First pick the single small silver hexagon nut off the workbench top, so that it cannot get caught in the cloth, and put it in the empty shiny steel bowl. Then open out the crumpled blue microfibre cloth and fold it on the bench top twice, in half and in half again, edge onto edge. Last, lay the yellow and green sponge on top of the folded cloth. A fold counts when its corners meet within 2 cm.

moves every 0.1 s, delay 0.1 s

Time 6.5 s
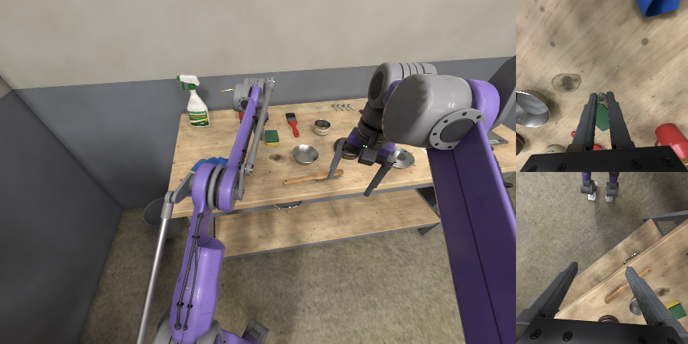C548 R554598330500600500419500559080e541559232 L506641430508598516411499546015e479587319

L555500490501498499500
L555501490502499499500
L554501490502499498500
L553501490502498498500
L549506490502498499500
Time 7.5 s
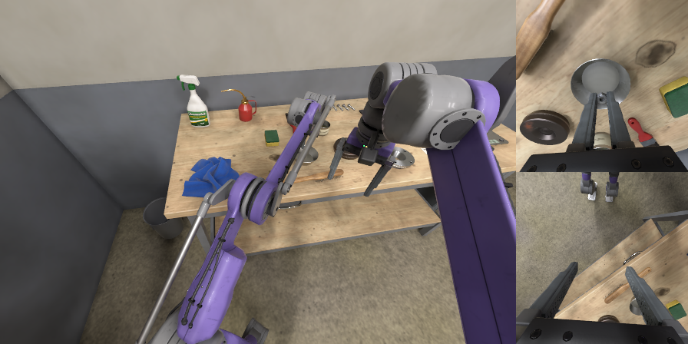C548 R554598330500600500419500559080e541559232 L552648421510597521409500542015e496593317

hold
hold
L499510501
L499520501
L500523501
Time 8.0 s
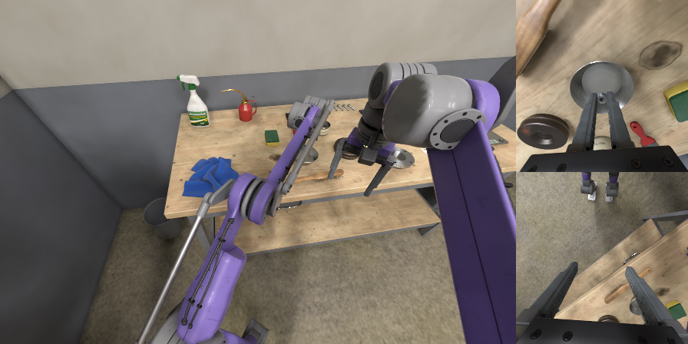C548 R554598330500600500419500559080e541559232 L552653422510597521409500542015e496593317

L500522501
L500519500
L500515500
L500508500
hold
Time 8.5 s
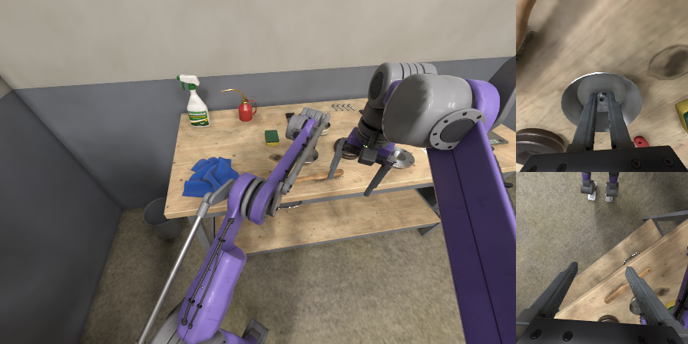C548 R554598330500600500419500559080e541559232 L552661422510597521409500542015e496593317

hold
R500500500500500500460 L500500500500500500515
R500500500500500500460
R500500500500500500460
R500500500500500500467
hold
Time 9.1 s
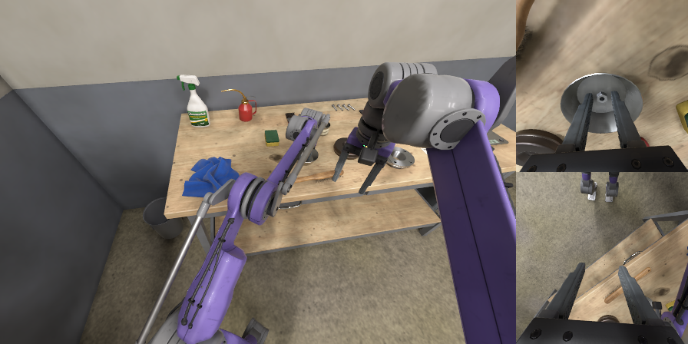C548 R554598330500600500419500559041e541559232 L552662422510597521409500542030e496593317

hold
L500498500
L500490500
L500479500501500500500
L498465499502500499500
